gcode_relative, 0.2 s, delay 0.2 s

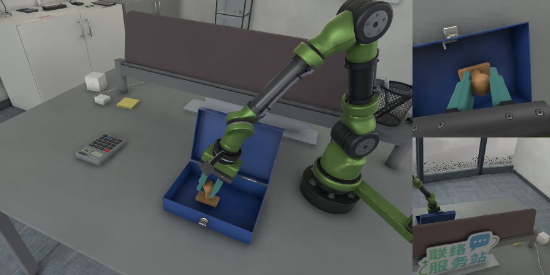R 380 -78 819, 26 -10 -96, 67 -70 25, 29. Camera 595 365 1348, -33 -74 -59, -93 37 6

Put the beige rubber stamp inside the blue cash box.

G91 G1 X-0.1 Y0.2 Z-1.5 A0.0 B0.0 C0.2 S58.2
